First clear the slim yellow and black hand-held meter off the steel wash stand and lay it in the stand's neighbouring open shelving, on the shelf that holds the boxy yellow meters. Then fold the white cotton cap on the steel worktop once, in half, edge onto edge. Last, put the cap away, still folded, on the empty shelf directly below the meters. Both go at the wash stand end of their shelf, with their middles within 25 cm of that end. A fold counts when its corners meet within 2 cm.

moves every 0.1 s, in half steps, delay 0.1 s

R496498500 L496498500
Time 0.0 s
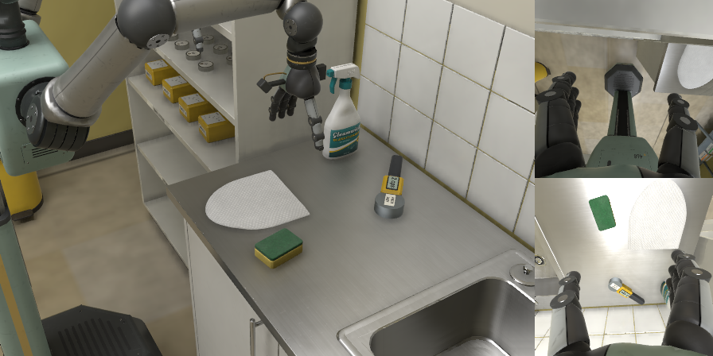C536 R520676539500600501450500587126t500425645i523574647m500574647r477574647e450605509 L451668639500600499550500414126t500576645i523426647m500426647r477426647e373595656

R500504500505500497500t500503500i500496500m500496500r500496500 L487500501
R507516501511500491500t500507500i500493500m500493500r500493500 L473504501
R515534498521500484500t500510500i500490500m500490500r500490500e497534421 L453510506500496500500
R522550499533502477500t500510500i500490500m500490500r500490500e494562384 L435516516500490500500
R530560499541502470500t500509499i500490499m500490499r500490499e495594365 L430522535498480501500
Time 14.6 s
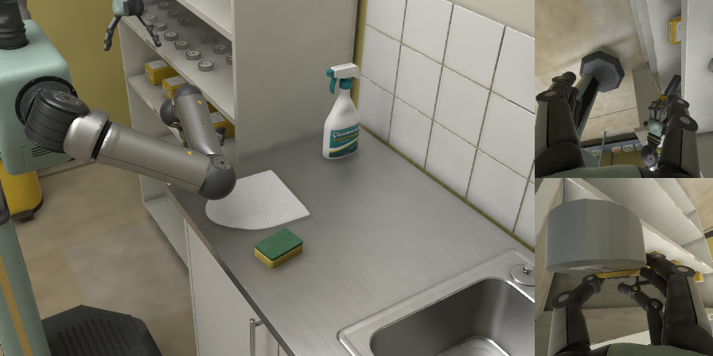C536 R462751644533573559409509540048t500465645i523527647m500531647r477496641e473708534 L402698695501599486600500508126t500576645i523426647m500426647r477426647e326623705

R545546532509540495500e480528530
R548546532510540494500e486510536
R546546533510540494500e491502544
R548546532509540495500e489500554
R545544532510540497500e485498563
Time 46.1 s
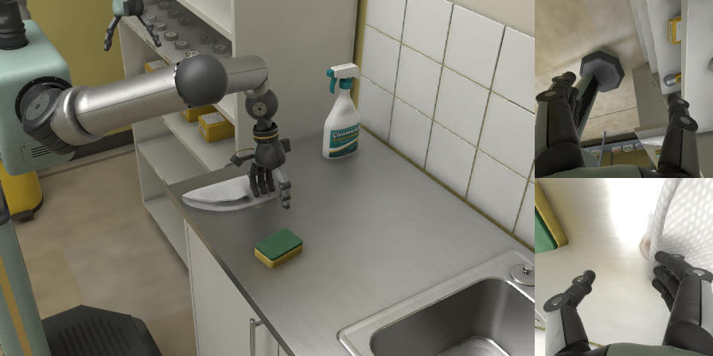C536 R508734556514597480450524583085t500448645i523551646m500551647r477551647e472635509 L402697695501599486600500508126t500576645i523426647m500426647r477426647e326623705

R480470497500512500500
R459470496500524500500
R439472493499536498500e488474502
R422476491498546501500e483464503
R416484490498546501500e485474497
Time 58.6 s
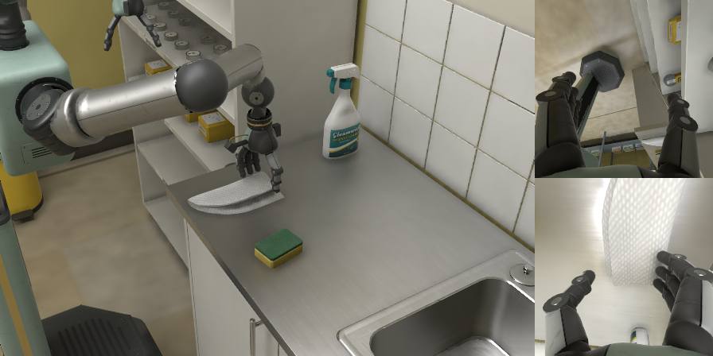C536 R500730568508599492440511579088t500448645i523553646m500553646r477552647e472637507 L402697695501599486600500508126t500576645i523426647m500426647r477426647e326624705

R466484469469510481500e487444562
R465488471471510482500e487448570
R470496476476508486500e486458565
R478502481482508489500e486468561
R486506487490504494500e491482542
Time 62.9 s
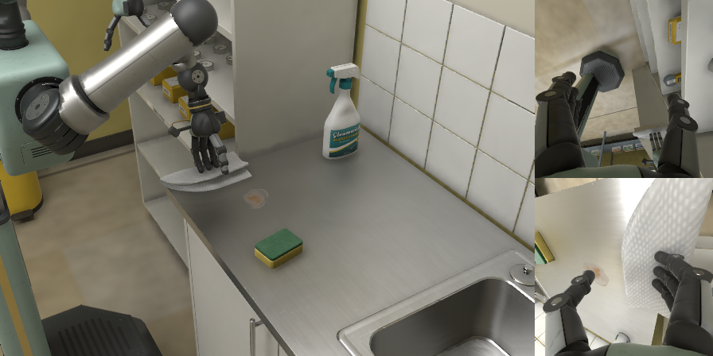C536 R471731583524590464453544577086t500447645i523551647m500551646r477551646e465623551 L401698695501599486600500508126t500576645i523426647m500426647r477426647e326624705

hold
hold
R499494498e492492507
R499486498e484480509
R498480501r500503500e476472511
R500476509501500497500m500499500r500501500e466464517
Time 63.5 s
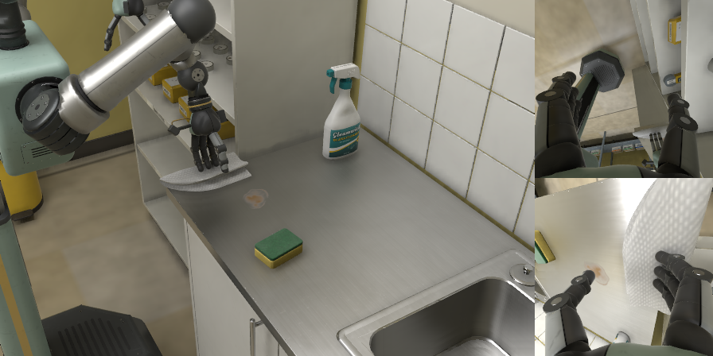C536 R471730583524590464453543577087t500447645i523553647m500552646r477553647e464621552 L402697695501599486600500508126t500576645i523426647m500426647r477426647e326624705

R505480529502500496500i500498500r500498500e465470531
R509488548503498494500r500497500e473490543
R510496559503496494500e484506548
R511504560503494494500e486512549
R508516551503496494500i500499500
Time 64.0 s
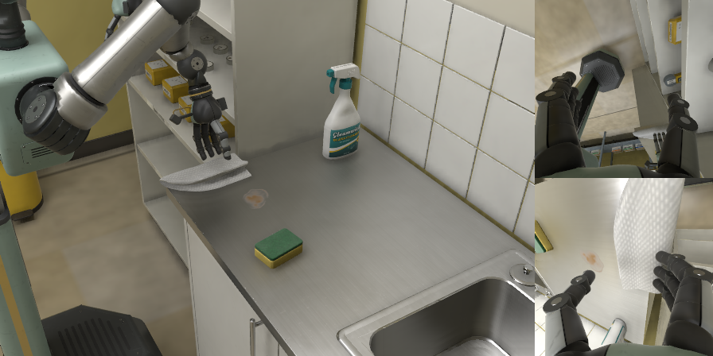C536 R472726594528590466454544577086t500448645i523552647m500552646r477552647e456616560 L401697695501599486600500508126t500576645i523426647m500426647r477426647e326624705

R503530537
R497544520
R498554504502498499500
R505544488
R511528475502500499500e524524489
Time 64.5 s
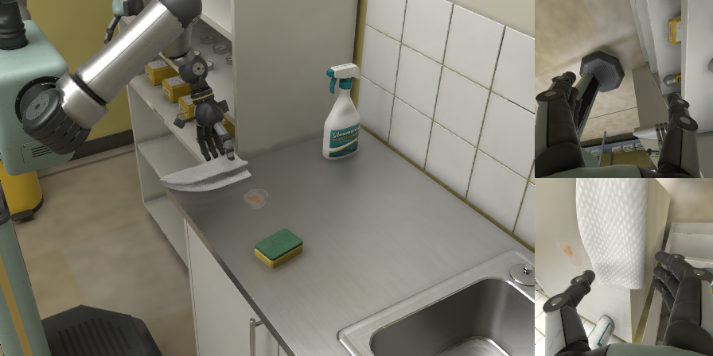C536 R473736603531589467454545577087t500447645i523552647m500552646r477551647e456623570 L401698695501599486600500508126t500576645i523426647m500426647r477426647e326624705

R514514467
R514502467
R513498474
R510498481
R505498488
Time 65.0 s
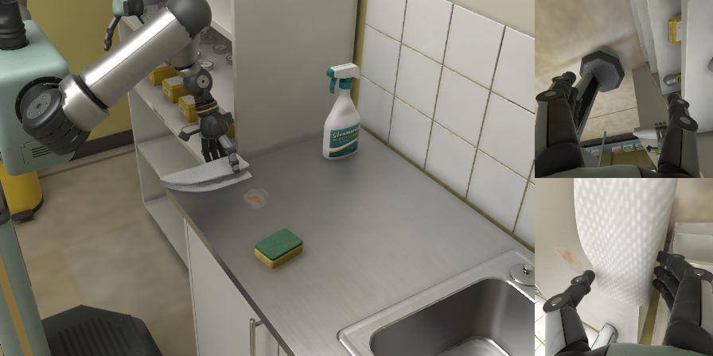C536 R477740596532589468454544577087t500447645i523552647m500552646r477551647e461626565 L402697695501599486600500508126t500576645i523426647m500426647r477426647e326624705

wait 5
R500500496
Rm500499501
hold
hold
R501498497
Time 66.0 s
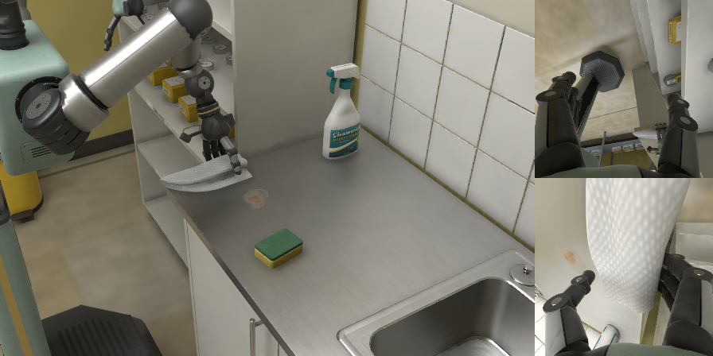C536 R478740595532589468454544577086t500447645i523552647m500551647r477551647e462626564 L402698695501599486600500508126t500576645i523426647m500426647r477426647e326624705

Rm500498500
Rt500502500i500498500m500499500r500498500
R499494498t500504500i500495500m500496500r500495500
R497490499t500504500
R497488499t500504500i500495500r500495500
R496486500i500495500m500496500r500495500
R497486502i500495500m500496500r500495500
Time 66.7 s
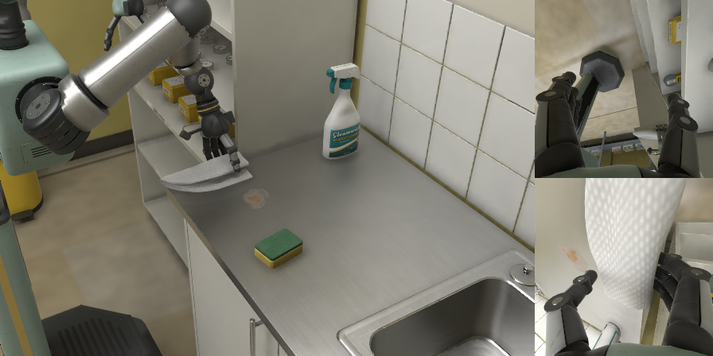C536 R478738595532589468454544577079t500451645i523547647m500548647r477547646e461625564 L402698695501599486600500508126t500576645i523426647m500426647r477426647e326624705

R497484502t500502500i500495500r500495500
R497484502t500503500i500495500m500496500r500495500
R497484502t500503500i500495500m500496500r500495500
R497486502t500504500i500495500m500496500r500495500
R497488502t500504500i500495500m500495500r500495500
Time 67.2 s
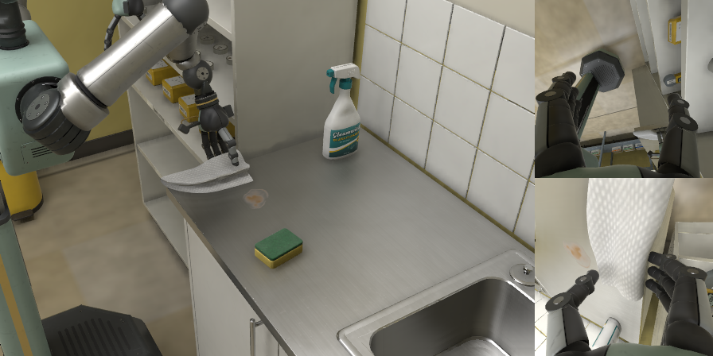C536 R477734597532589468454544577071t500454645i523540647m500542647r477540646e460623563 L402698695501599486600500508126t500576645i523426647m500426647r477426647e326624705

R498492501t500505500i500495500m500495500r500495500
R498494501t500505500i500495500m500495500r500495500
R497498502t500505500i500495500m500495500r500495500
Rt500505500i500495500m500495500r500495500
R497500499t500505500i500495500m500494500r500495500
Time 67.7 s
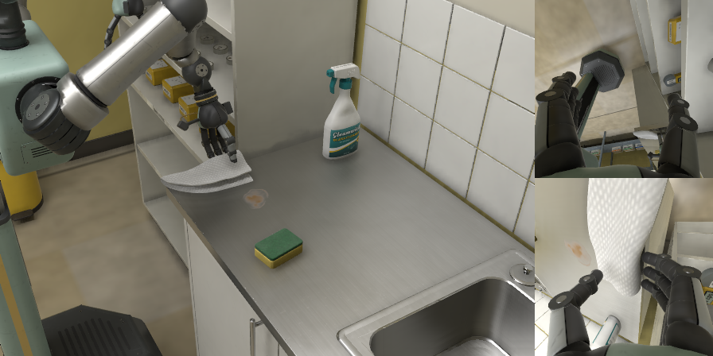C536 R476733598532589468454544577058t500460645i523533647m500536647r477533647e459622564 L402698695501599486600500508126t500576645i523426647m500426647r477426647e326624705

R497500499t500505500i500495500m500494500r500495500
R497500502t500505500i500495500m500494500r500495500
R497502502t500505500i500495500m500494499r500495500
Rt500505500i500495500m500494499r500495500
R497500499t500505500i500495500m500494500r500495500
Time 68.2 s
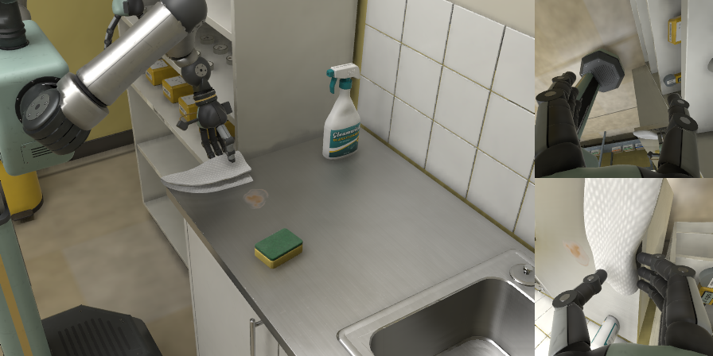C536 R476733599532589468454544577043t500467645i523527647m500527647r477526647e459622565 L402698695501599486600500508126t500576645i523426647m500426647r477426647e326624705

R497500502t500505500i500495500m500495500r500495500
Rt500505500i500495500m500495500r500495500
R497500499t500505500i500495500m500495500r500495500
R497500499t500506500i500494500m500495500r500495500
R497500502t500506500i500494500m500495500r500495500
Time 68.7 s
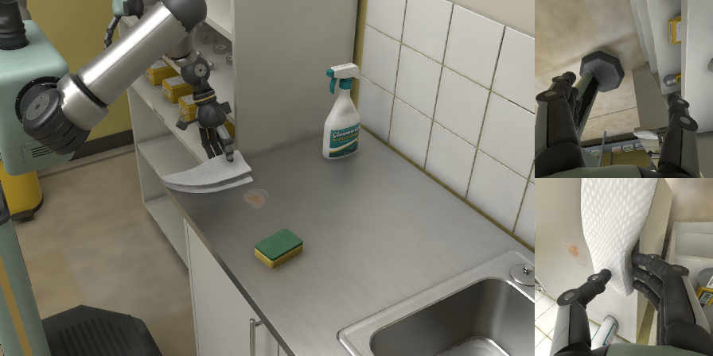C536 R475734599532589468454544577029t500473645i523520647m500520647r477519647e459623566 L402698695501599486600500508126t500576645i523426647m500426647r477426647e326624705

Rt500506500i500494500m500495500r500495500
R497500499t500506500i500494500m500495500r500495500
R497500499t500506500i500494500m500495500r500495500
R498500501t500506500i500494500m500495500r500495500
R498500501t500506500i500494500m500495500r500495500
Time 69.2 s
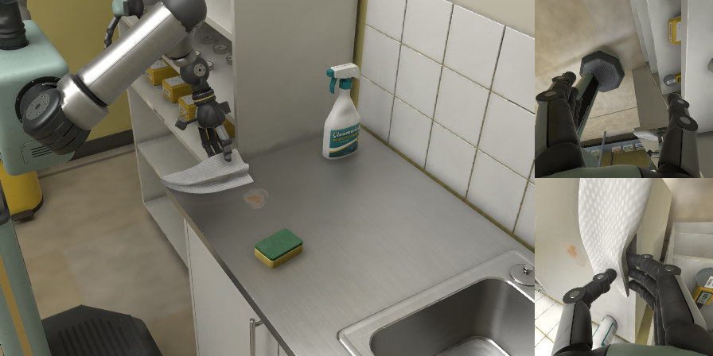C536 R475734600532589468454544577014t500481645i523512647m500513647r477512647e459623566 L402698695501599486600500508126t500576645i523426647m500426647r477426647e326624705

R497502502t500506500i500493499m500495500r500494500e493498508
Rt500506500i500493499m500494500r500494500e493498508
R497500499t500507499i500493499m500494499r500494499
R497498499t500503499i500493499m500493499r500493499
Rm500492499r500493499
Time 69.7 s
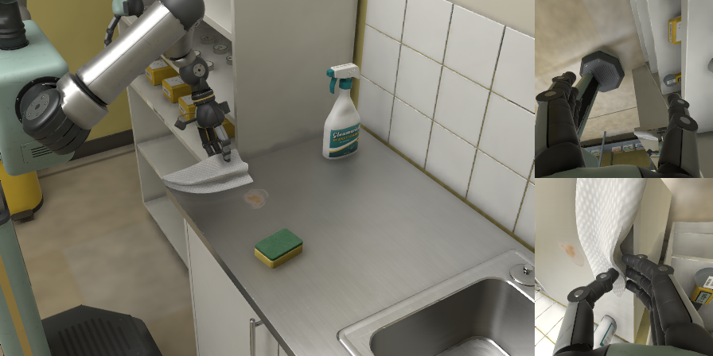C536 R474734601532589468454544577007t500484647i523506648m500509648r477507647e457623568 L401697695501599486600500508126t500576645i523426647m500426647r477426647e326624705

Rm500492499
Rt500510497i500496498m500496498r500497498
Rt500516494i500494497m500494496r500495497
Rt500521492i500491496m500492495r500493496
hold
R499496498m500490496
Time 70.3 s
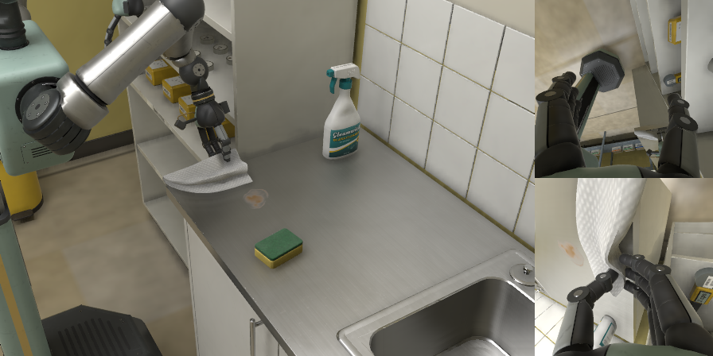C536 R474734601532589468454544577006t500484647i523502647m500507648r477503647e457623568 L402698695501599486600500508126t500576645i523426647m500426647r477426647e326624705

R499492498
R498486497i500494497
R496474498
R496460498
R494452497
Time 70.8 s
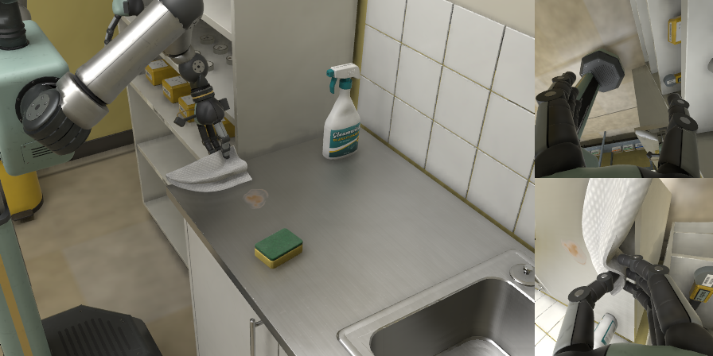C536 R474731601532589468454544577005t500485646i523500646m500508648r477502646e457621567 L402698695501599486600500508126t500576645i523426647m500426647r477426647e326624705

R492448498e478468489
R491440500e459452493
R488432502e455450493
R485430502e464460488
R487436501e468468488
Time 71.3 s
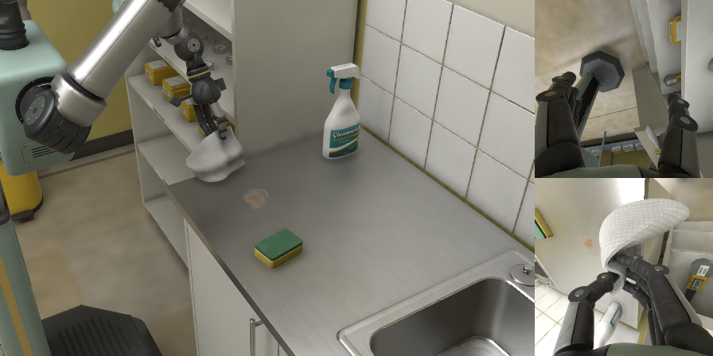C536 R472716602532589468454544577005t500485646i523500646m500508648r477501646e449610563 L402697695501599486600500508126t500576645i523426647m500426647r477426647e326624705

R493446499e465468495
R495464498e464472502
R496482498e477486504
hold
hold
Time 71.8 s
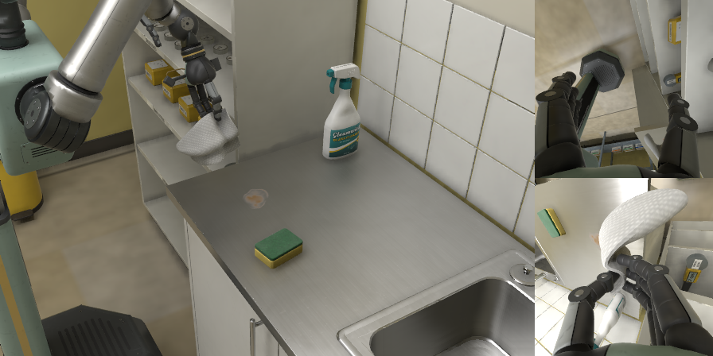C536 R469704602532589468454544577005t500485646i523499646m500508648r477501646e440602560 L401698695501599486600500508126t500576645i523426647m500426647r477426647e326624705

R501498497
hold
hold
hold
hold
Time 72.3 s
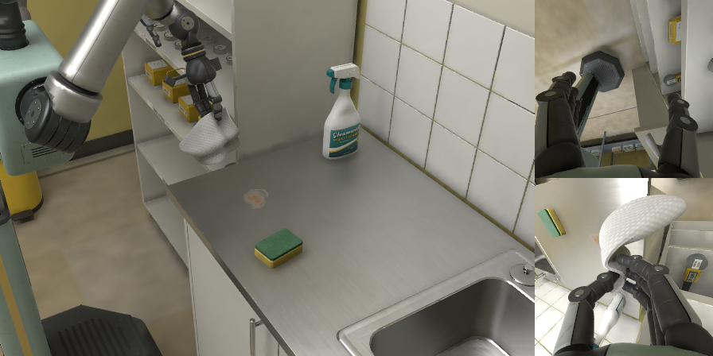C536 R469704602532589468454544577005t500485646i523499646m500508648r477501646e440602560 L402697695501599486600500508126t500576645i523426647m500426647r477426647e326624705

hold
hold
hold
hold
hold
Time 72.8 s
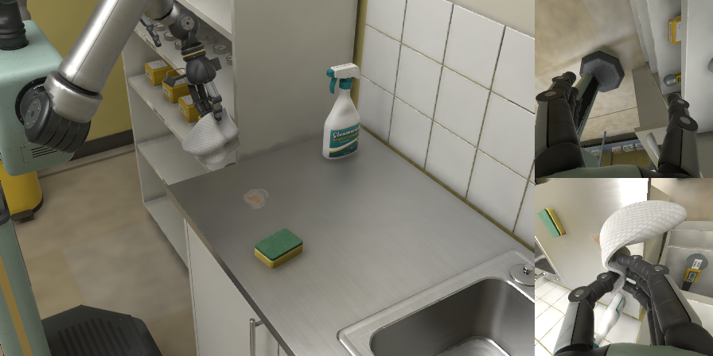C536 R469704603532589468454544577005t500485646i523499646m500508648r477501646e440602560 L402698695501599486600500508126t500576645i523426647m500426647r477426647e326624705

hold
hold
hold
hold
hold
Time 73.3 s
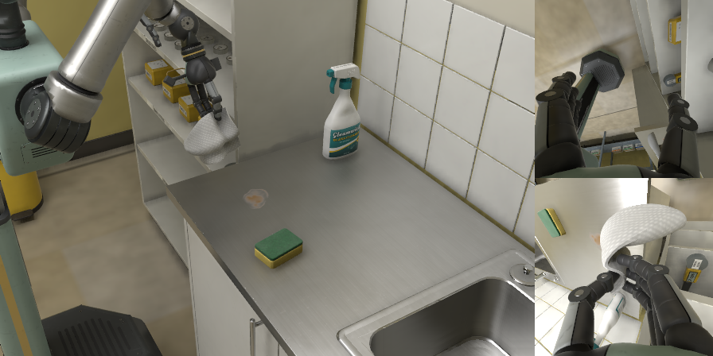C536 R469704603532589468454544577005t500485646i523499646m500508648r477501646e440602560 L402698695501599486600500508126t500576645i523426647m500426647r477426647e326624705

hold
hold
hold
hold
hold
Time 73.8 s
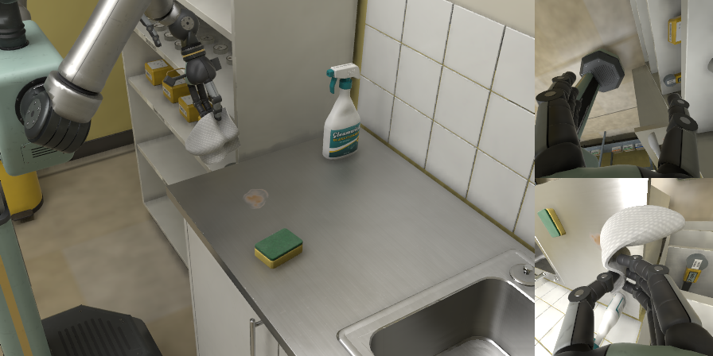C536 R469704603532589468454544577005t500485646i523499646m500508648r477501646e440602560 L402698695501599486600500508126t500576645i523426647m500426647r477426647e326624705

hold
hold
hold
hold
hold
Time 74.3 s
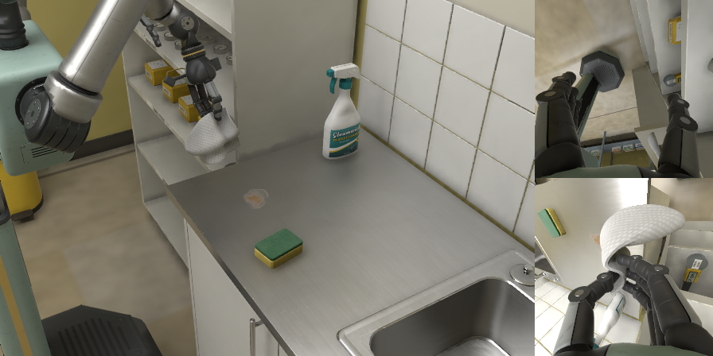C536 R469704603532589468454544577005t500485646i523499646m500508648r477501646e440602560 L402698695501599486600500508126t500576645i523426647m500426647r477426647e326624705

hold
hold
hold
hold
hold
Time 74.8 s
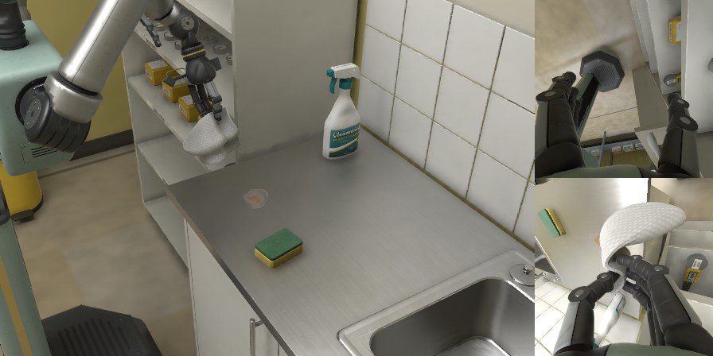C536 R469704603532589468454544577005t500485646i523499646m500508648r477501646e440602560 L402698695501599486600500508126t500576645i523426647m500426647r477426647e326624705

R489498504506500503500
R478500515515498510500
R465500527524498518500
R452500536533500522500
R441500542541500527500
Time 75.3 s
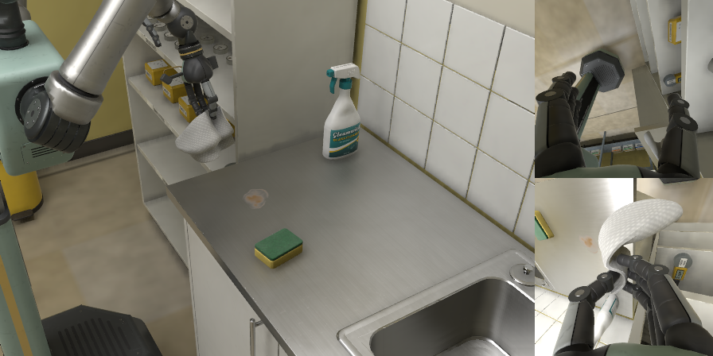C536 R465704606525594477450533580005t500486646i523499646m500508648r477501646e444602555 L401698695501599486600500508126t500576645i523426647m500426647r477426647e326624705

R440500545542498529500e552526429
R438500549543498531500e554536433
R437500547543498531500e557546438
R437502547545500530500e556556441
R438502549545500530500e554564449
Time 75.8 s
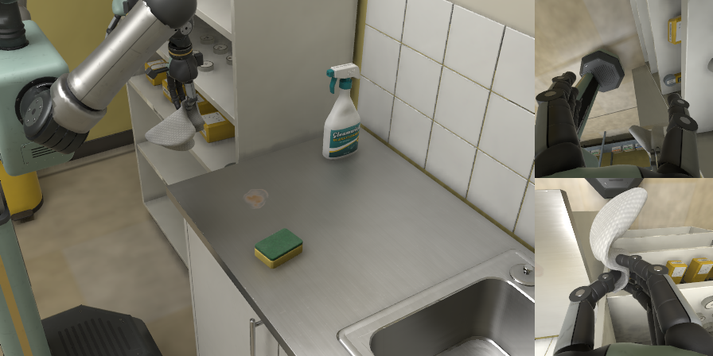C536 R448705620498599516446486583005t500487646i523498645m500510649r477501646e458610536 L401697695501599486600500508126t500576645i523426647m500426647r477426647e326624705

R438504549545498532500e552570457
R437504547545498532500
R435504548545498532500m500486494
R436504550545498532500
R436506550545498530500e539592496
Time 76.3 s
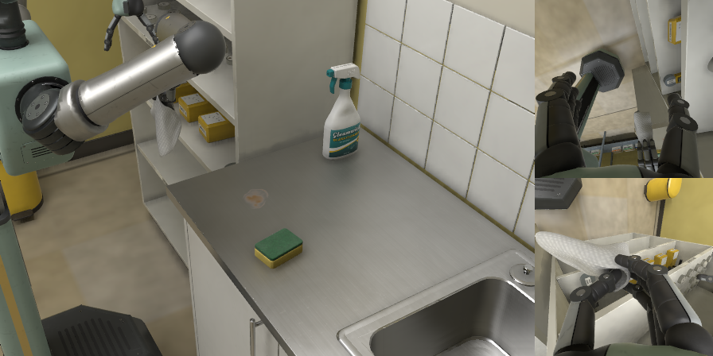C536 R430706635472580553456440567005t500489645i523497645m500511650r477501646e472629526 L402697695501599486600500508126t500576645i523426647m500426647r477426647e326624705

R438506549545498530500e533594506
R440506548543500531500e532604512
R446506542538500527500e526602517
R459504530530500520500e516580516
R474502519521500513500
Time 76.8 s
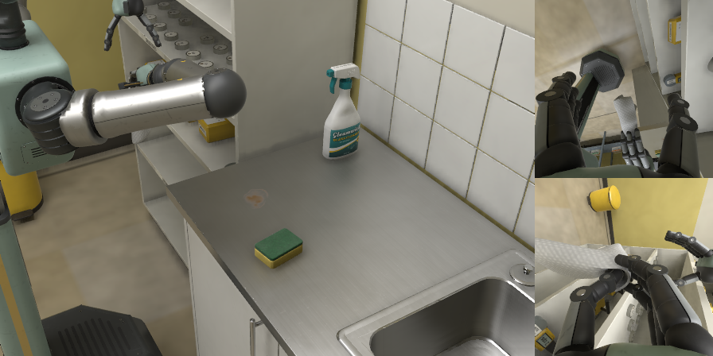C536 R413707649453544576476410537004t500490644i523497645m500512650r477502646e480654529 L402697695501599486600500508126t500576645i523426647m500426647r477426647e326624705

R484500509
hold
R498500497503500501500
hold
hold
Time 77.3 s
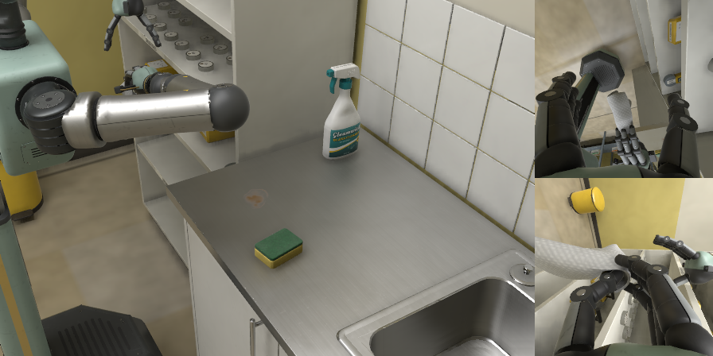C536 R410707653450534580482406528004t500490644i523497645m500512650r477502646e481662531 L401697695501599486600500508126t500576645i523426647m500426647r477426647e326624705

hold
hold
hold
hold
hold
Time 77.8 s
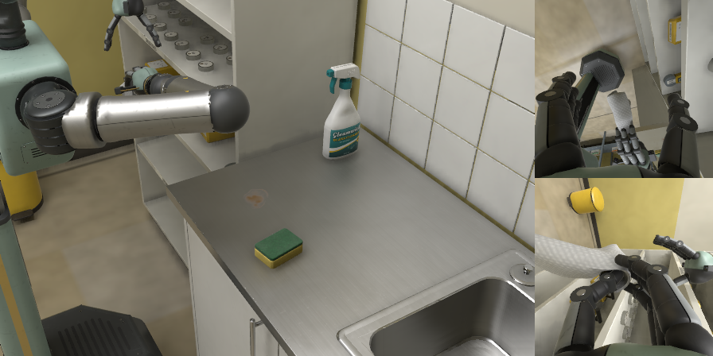C536 R410707652450533580482406528004t500490644i523497645m500512650r477502646e481662530 L402698695501599486600500508126t500576645i523426647m500426647r477426647e326624705

hold
hold
hold
hold
hold
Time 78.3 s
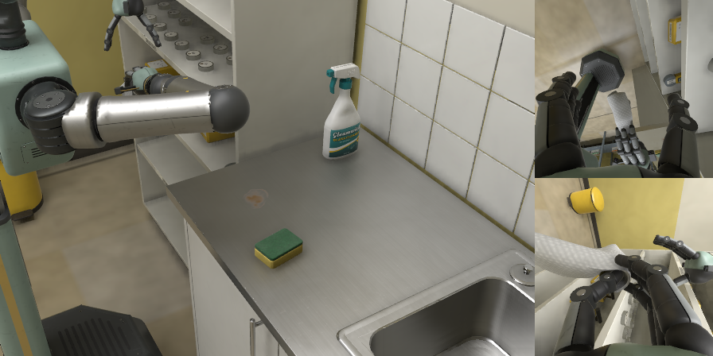C536 R410707652450533580482406528004t500490644i523497645m500512650r477502646e482662530 L402698695501599486600500508126t500576645i523426647m500426647r477426647e326624705

hold
hold
hold
hold
hold
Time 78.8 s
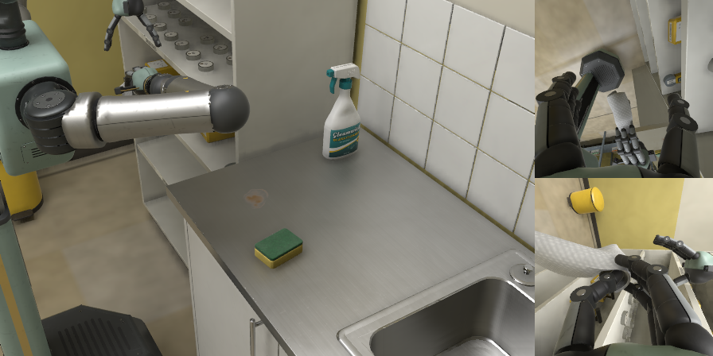C536 R410707652450533580482406528004t500490644i523497645m500512650r477502646e482662530 L402698695501599486600500508126t500576645i523426647m500426647r477426647e326624705

hold
hold
hold
hold
hold
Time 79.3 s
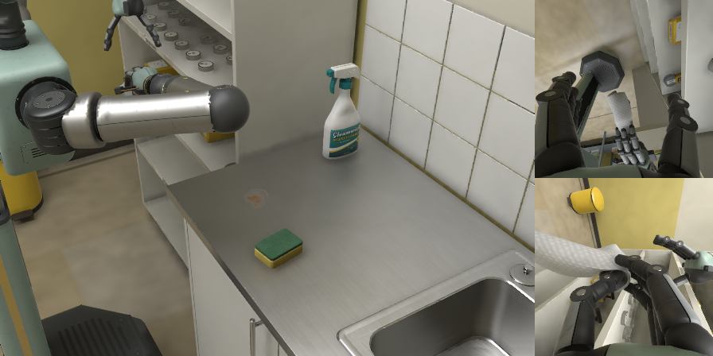C536 R410707652450533580482406528004t500490644i523497645m500512650r477502646e482662530 L402698695501599486600500508126t500576645i523426647m500426647r477426647e326624705

hold
hold
hold
hold
hold
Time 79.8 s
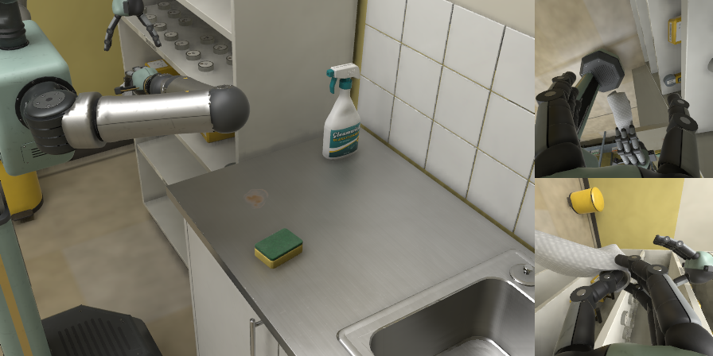C536 R410707652450533580482406528004t500490644i523497645m500512650r477502646e482662530 L402698695501599486600500508126t500576645i523426647m500426647r477426647e326624705

hold
hold
hold
hold
hold
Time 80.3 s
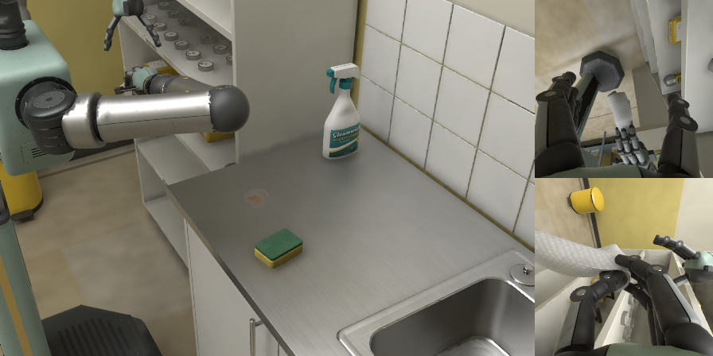C536 R410707652450533580482406528004t500490644i523497645m500512650r477502646e482662530 L402698695501599486600500508126t500576645i523426647m500426647r477426647e326624705

hold
R504506491503506501500
R511518482505514502500
R523534471508526502500
R534546462511538503500
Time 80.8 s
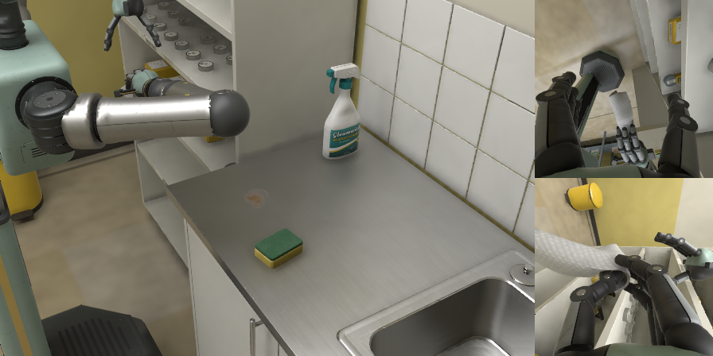C536 R411710651454532583484405527004t500490644i523497645m500512650r477502646e482665528 L401698695501599486600500508126t500576645i523426647m500426647r477426647e326624705

R538556458513544502500e491590443
R539562455513546502500
R539562455514546504500r500494497
R541562454514546504500
R541564454514548501500
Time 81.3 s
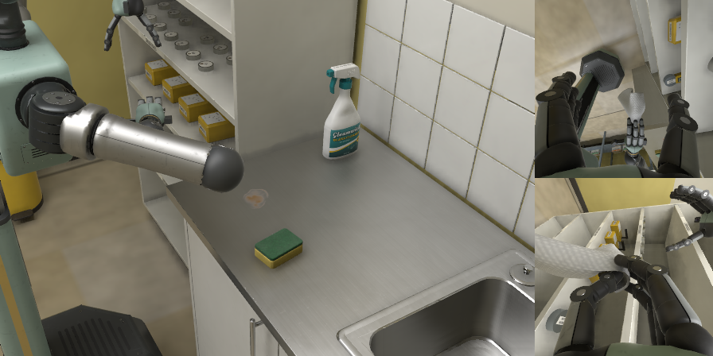C536 R422725641489521597496402520004t500490644i523496644m500512650r477502646e477691513 L402697695501599486600500508126t500576645i523426647m500426647r477426647e326624705

R542564456514548501500e437622483
R540564457514548501500e433610494
R539562460514548501500
R532560468511546503500e414602503
R524558482506544503500e404600506
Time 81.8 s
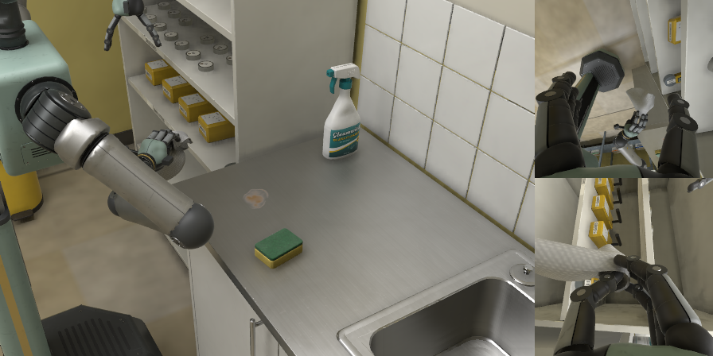C536 R435742629531509595505400508004t500490644i523496644m500512650r477502646e460722507 L402697695501599486600500508126t500576645i523426647m500426647r477426647e326623705

R508558507497538506500e396596524
R494556533486532512500e391590543
R483554551479530516500e376586561
R479550560477526516500e364574572
R477548561475524516500e359558580
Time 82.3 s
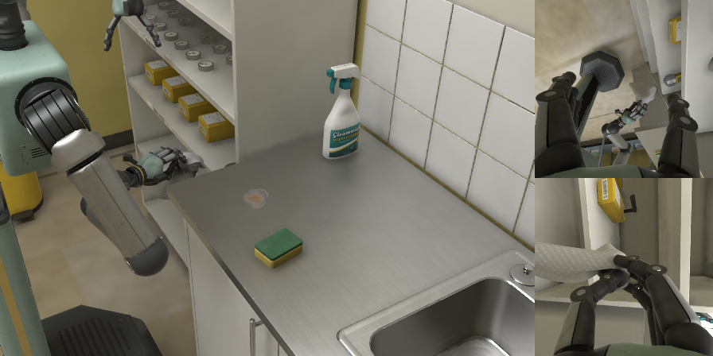C536 R437760633560521578517402513004t500490644i523495644m500512650r477501646e431747514 L402697695501599486600500508126t500576645i523426647m500426647r477426647e326624705

R480544555477522516500e367538582
R484532541484516512500e395520566
R490520524489510509500e426508544
R496508509495506503500e462504522
hold
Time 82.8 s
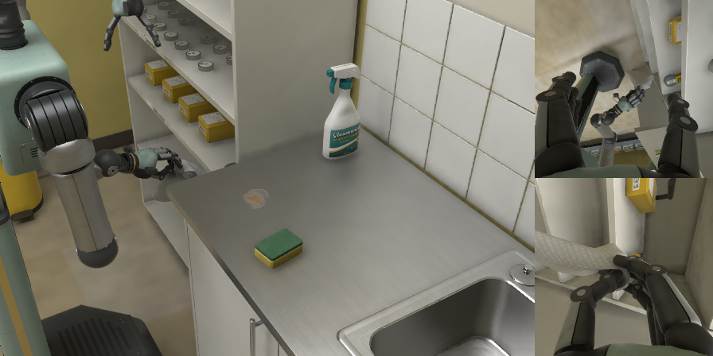C536 R433771645568542560532409527004t500490645i523495644m500512649r477501646e400756531 L401698695501599486600500508126t500576645i523426647m500426647r477426647e326623705

hold
R499498498501500502500
hold
hold
hold
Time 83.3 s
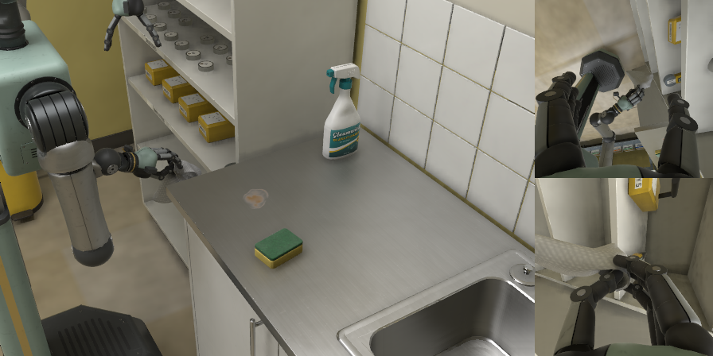C536 R433772646568542560533409527004t500490645i523495644m500512649r477501646e399756532 L402698695501599486600500508126t500576645i523426647m500426647r477426647e326624705

hold
hold
hold
hold
R499500498 L498500497
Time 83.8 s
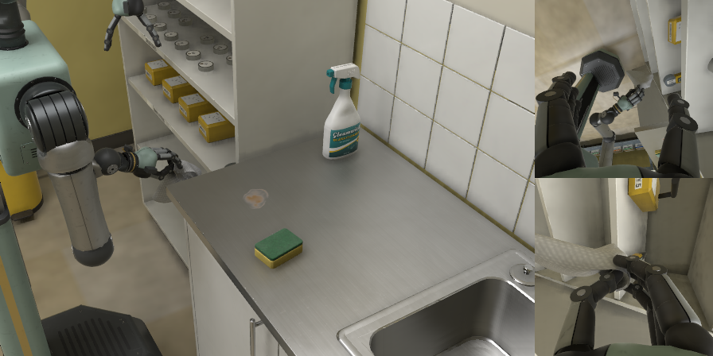C536 R433772646568542560533409527004t500490645i523495644m500512649r477501646e399756532 L402698695501599486600500508126t500576645i523426647m500426647r477426647e326624705

R499508498e499510503 L498508497e502510499
R499520498e499524503 L501520497e502522499
R501532497e499536503 L501532497e502534499
R501540497e500540500 L499542498e501542502
R499550498e501542497 L498550497e500548504
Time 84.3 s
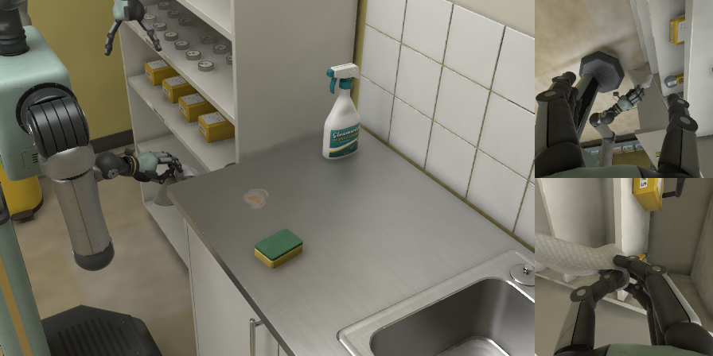C536 R433776646568542560533409527004t500490645i523495644m500512649r477501646e399761532 L402702695501599486600500508126t500576645i523426647m500426647r477426647e326628705

R499548498e500540500 L500546496e502546503
R498544497e500542500 L500542496e501544502
R499538498e501542502 L498538497e500542500
R499538498e499542503 L498538497e500540500
R499538498e499540503 L499538498e502540499
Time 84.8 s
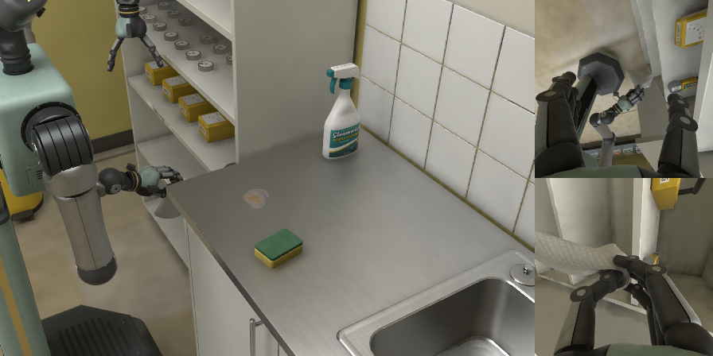C536 R433790646568542560533409527004t500490645i523495644m500512649r477501646e399773532 L401715695501599486600500508126t500576645i523426647m500426647r477426647e326641705

R499538498e501540502 L501538497e503540501
R499538498e501540502 L500538496e503540501
R501538497e500540500 L498538497e500540500
R501540497e498540501 L499538498e500540500
R499538498e499540503 L499538498e502540499
